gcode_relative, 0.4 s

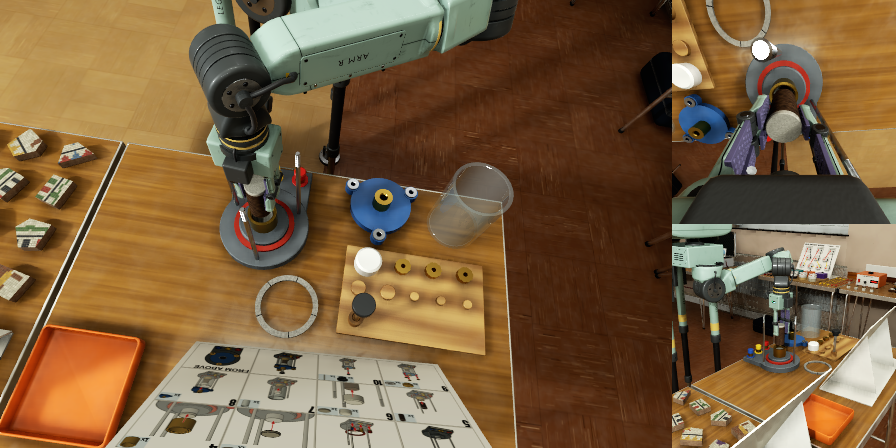R 583 24 914, 0 0 -100, -13 -99 -1, 37. Base. Camera 883 134 1457, -43 4 -90, -8 99 8

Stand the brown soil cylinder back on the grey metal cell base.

G91 G1 X-1.1 Y0.5 Z-6.3 A0.0 B0.0 C0.0 S34.8
